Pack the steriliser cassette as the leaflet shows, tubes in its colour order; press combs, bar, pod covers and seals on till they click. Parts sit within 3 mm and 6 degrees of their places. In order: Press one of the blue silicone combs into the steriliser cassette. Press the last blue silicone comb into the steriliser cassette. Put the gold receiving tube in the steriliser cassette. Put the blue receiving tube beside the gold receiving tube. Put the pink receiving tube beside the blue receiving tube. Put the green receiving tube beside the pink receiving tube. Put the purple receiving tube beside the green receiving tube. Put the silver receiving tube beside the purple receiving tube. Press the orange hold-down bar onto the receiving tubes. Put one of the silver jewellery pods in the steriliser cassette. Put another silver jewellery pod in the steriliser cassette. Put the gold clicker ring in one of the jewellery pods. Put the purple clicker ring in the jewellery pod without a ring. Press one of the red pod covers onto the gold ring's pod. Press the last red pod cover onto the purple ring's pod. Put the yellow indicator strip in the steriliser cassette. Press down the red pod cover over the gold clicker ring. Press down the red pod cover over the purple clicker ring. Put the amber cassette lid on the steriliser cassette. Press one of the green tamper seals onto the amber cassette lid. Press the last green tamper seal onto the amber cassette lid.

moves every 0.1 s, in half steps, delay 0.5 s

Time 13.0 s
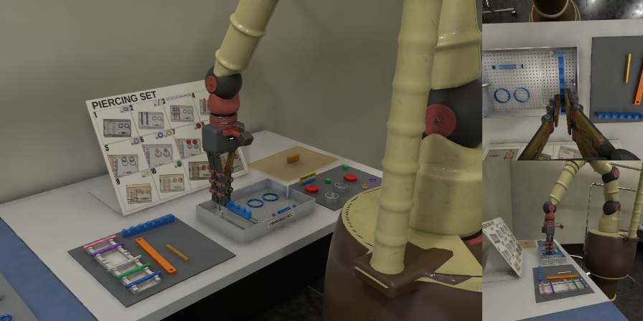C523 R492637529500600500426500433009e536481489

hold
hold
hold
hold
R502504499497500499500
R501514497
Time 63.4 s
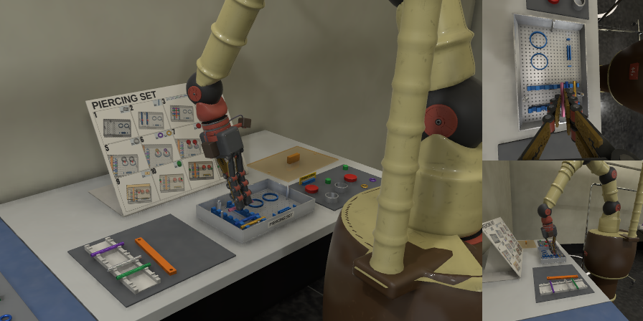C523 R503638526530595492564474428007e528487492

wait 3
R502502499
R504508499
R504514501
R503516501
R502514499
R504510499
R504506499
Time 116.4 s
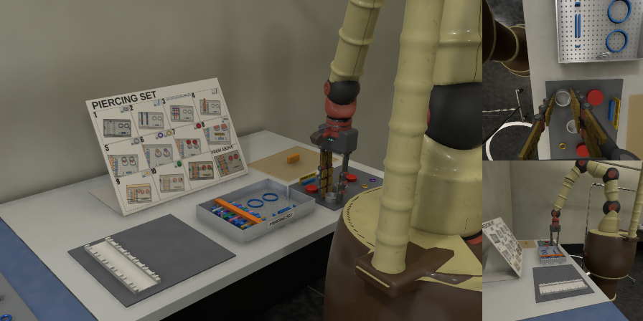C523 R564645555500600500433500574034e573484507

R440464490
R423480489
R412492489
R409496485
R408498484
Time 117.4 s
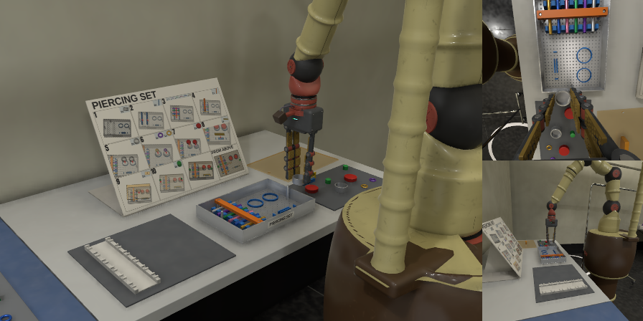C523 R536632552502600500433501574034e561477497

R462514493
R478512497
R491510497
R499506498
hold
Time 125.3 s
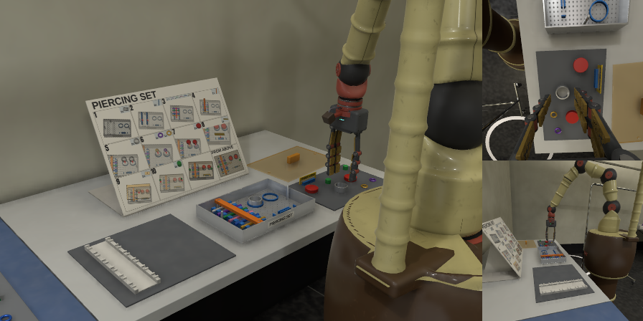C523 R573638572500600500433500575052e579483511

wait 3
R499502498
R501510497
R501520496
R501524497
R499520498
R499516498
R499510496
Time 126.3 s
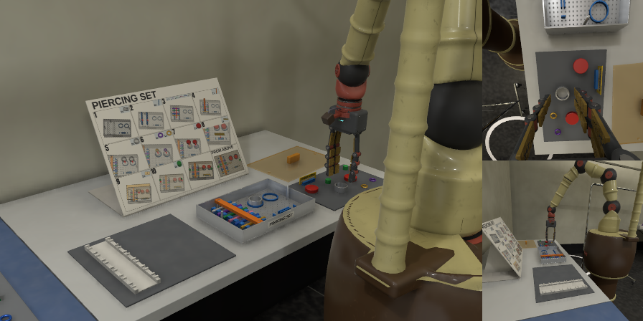C523 R573639572500600500433500575052e579484512

R501506496
hold
R499498498
R499496498500500500478
hold
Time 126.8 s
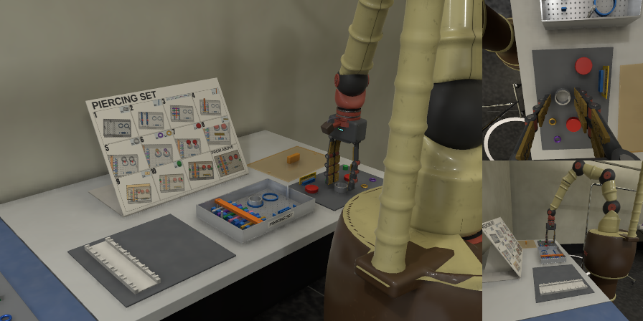C523 R573645571500600500433500575052e578488515

hold
hold
hold
hold
hold
hold
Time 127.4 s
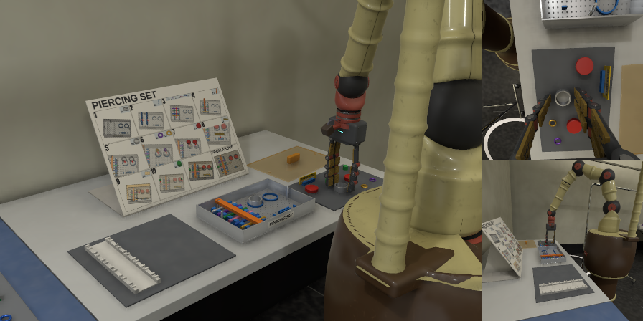C523 R573646571500600500433500574052e578488515

hold
R499496498502500499494
hold
hold
hold
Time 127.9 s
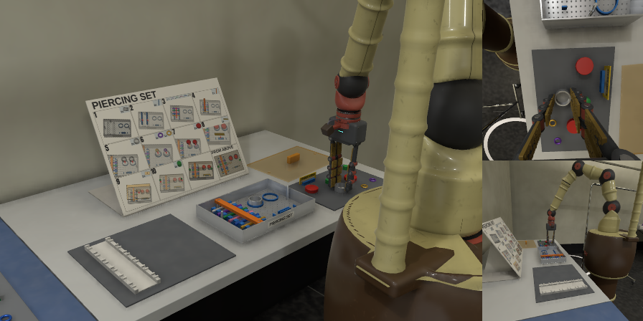C523 R573646571500600500433500575034e578488515

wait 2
R499490498
R499482498
R499464496
R494450496
R479444492
R460448486
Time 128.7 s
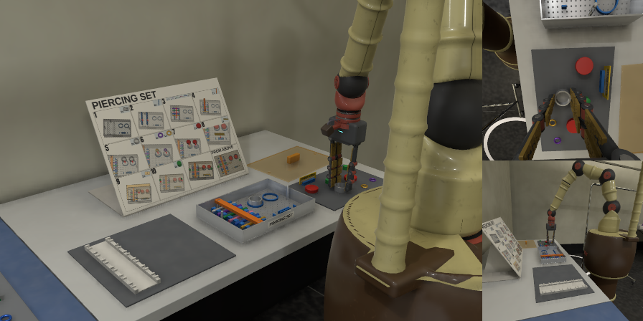C523 R573645572501600501433500575034e578488515

R441464479
R426480478
R416492475
R412496474499498503500
R411496472
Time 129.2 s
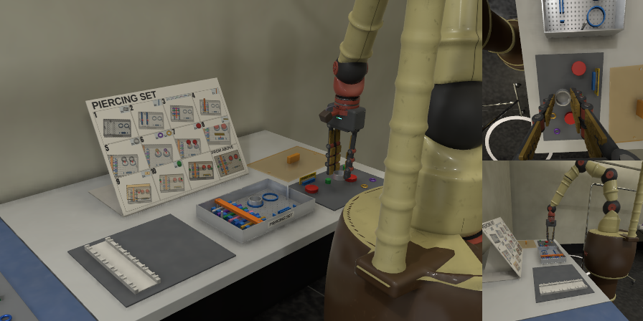C523 R569634570501600501433500575034e577480508

R411498472499500503500
R416500475
R423504477
R434508479
R446512484
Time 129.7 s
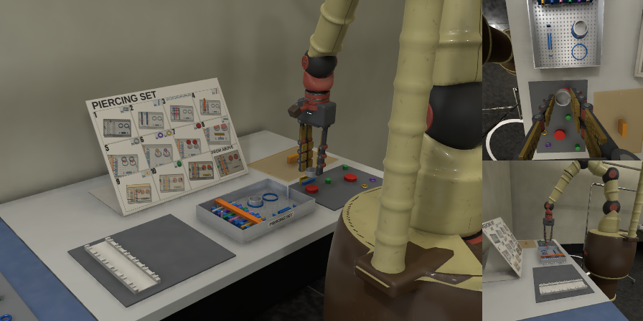C523 R546632564501600501433500574034e566479503

R462512487
R476512491
R491510497
R499506498
R502500499
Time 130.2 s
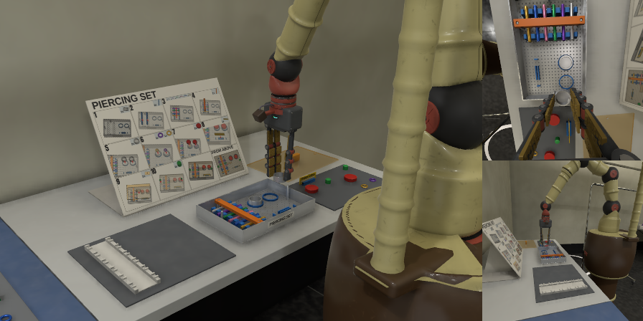C523 R525634558501600500433501574034e556481502

R502498499
hold
hold
hold
hold
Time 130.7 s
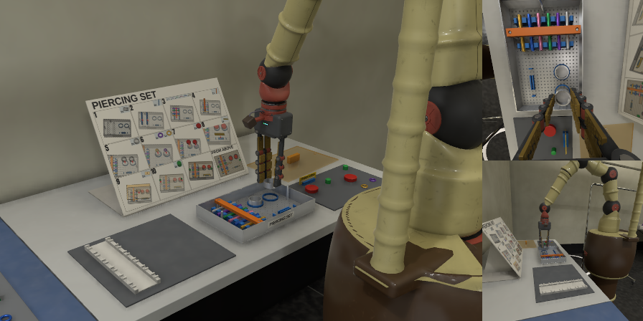C523 R523637558500600500433500574034e553483503

R504496501
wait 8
R504506499
R504516499
R501524497
R501526497
R503522497
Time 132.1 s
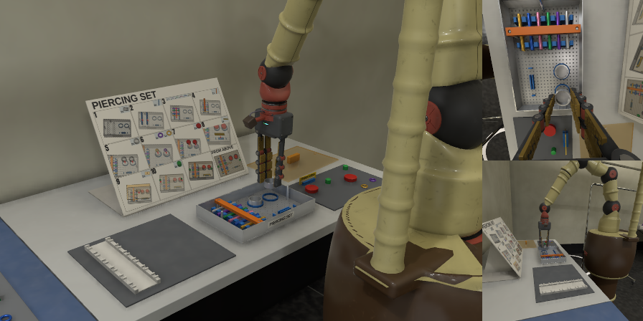C523 R523637558500600500433500574034e553483503

R504512499
R502504499
R504502499
R502500499
hold
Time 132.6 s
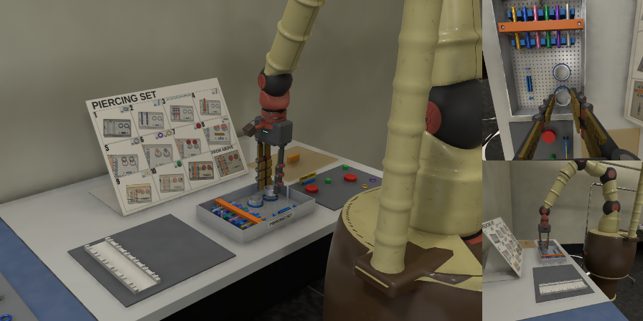C523 R523643558501600500433500574034e552487506

R501498497
R501498497
R503502497
R502504499
hold
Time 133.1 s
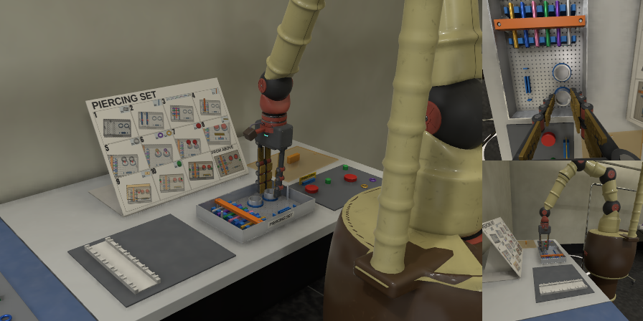C523 R523644558500600500433500574034e551488507

hold
R502500499500500500514
R502500499500500500508
hold
hold
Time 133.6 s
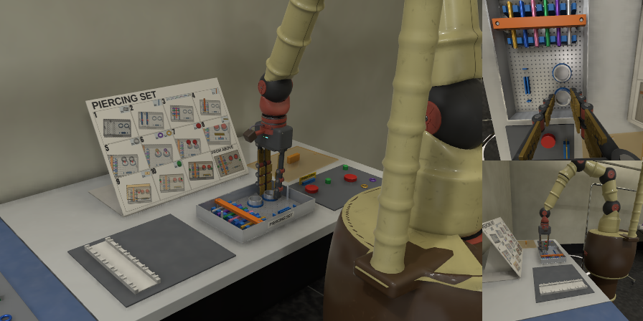C523 R523645558500600500433500574034e551488507

hold
hold
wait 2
R504490499
R504482499
R504466501
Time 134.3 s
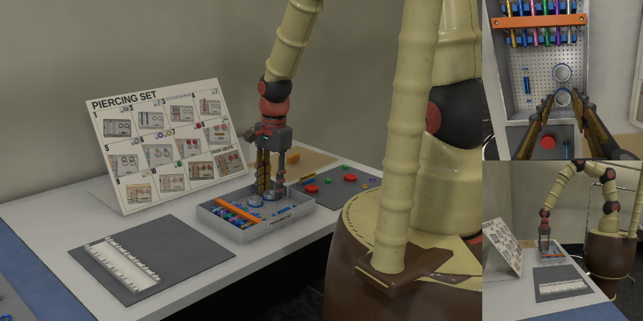C523 R523646558500600500433500574042e551489507

R509454501
R525450506
R545458510500500500486
R566470521
R581484524
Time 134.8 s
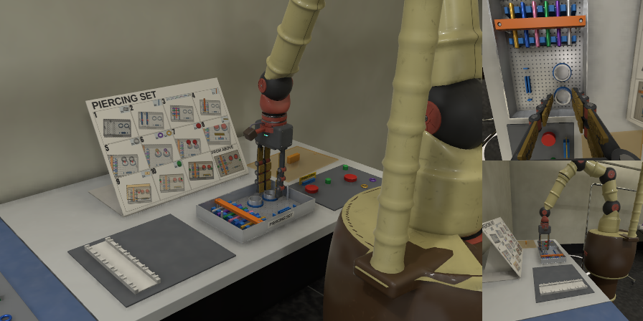C523 R524642558500600500433500574042e552486506

R590494525
R593498527
R593498527
R593496527
R592496525
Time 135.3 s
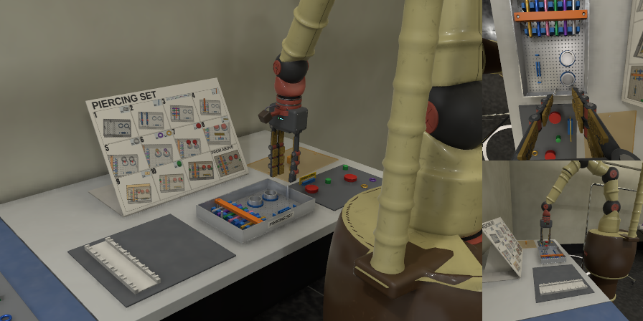C523 R539633562500600500433499574042e561480503

R592498525
R592498525
R590500525
R581504524
R571508519
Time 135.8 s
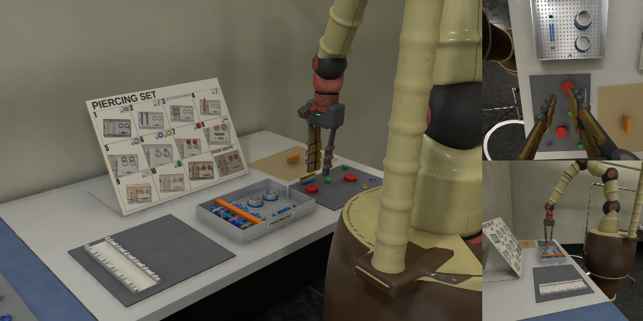C523 R561633569499600500433499574028e574480507

R557512515
R545514510
R529516505
R515516501
R506512500
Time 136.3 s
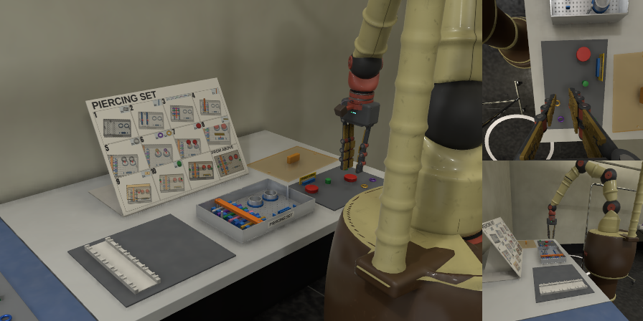C523 R586635576499600500433500574028e585482512

R501506497
hold
R499498496
hold
hold
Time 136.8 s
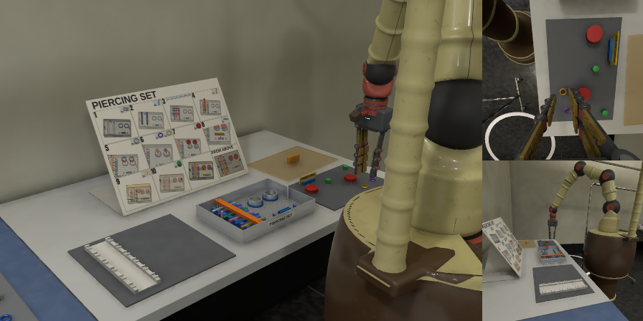C523 R592639578500600500433500574028e589486515

hold
hold
R497496497
hold
hold
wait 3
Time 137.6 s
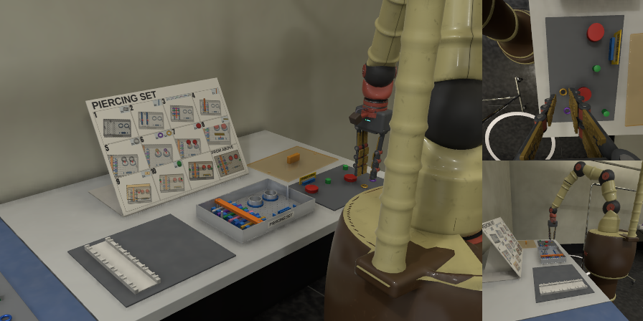C523 R591640578500600500433500574028e588486515

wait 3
R499502496
R499510496
R499520496
R499524498
R499522498
R499518498502500499500
R501512496
R501504496
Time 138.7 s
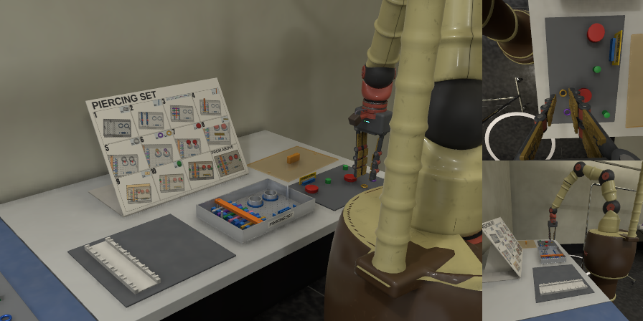C523 R591643577500600500433500574028e588488517

R499500498
R499498498
R499498498500500500490
hold
hold
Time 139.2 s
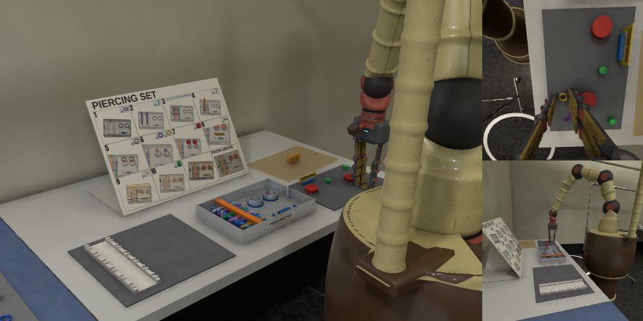C523 R591648577500600501433500574028e588491519

hold
hold
hold
hold
hold
hold
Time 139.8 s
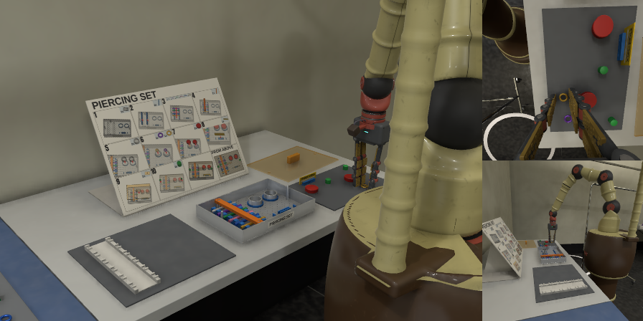C523 R591648578500600500433500574022e588491519

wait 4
R499490496
R499482496
R499464498
R497450497
R483444493
R465448484
R444462478
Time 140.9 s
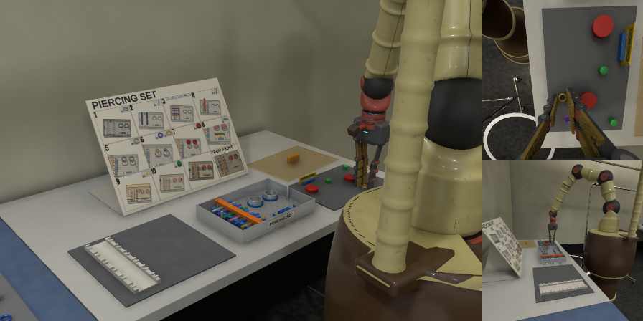C523 R591647577500600500433500574019e588490519

R427478471
R415490467
R410496464
R408498463
R408498463
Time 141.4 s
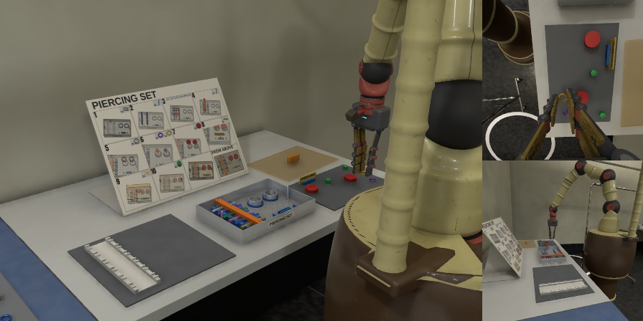C523 R584634575501600501433500574019e584482511

R408496463
R409496465
R409498465
R408498463
R410498462
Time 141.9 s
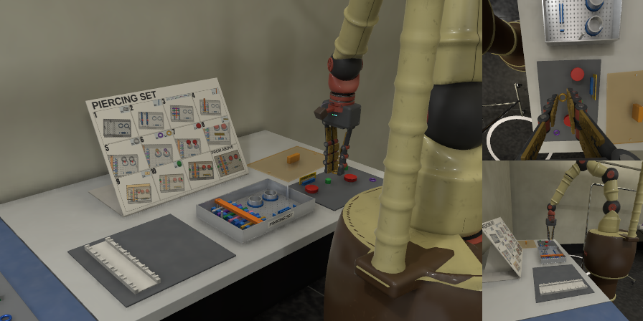C523 R563634567501600501433500574019e572479506

R410498464
R415502467
R425506470
R438510476
R450512481499500503500
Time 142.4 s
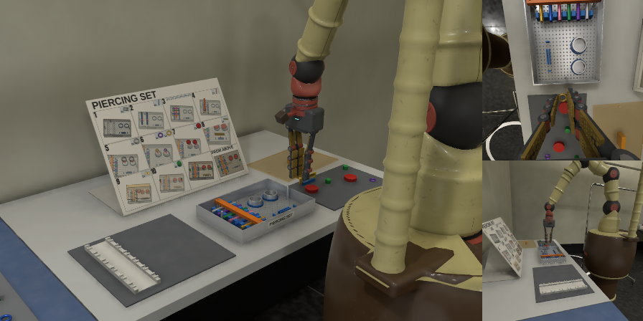C523 R535634557502600501433500574019e560479501

R466514486
R479512492
R491508497
R499506498
hold
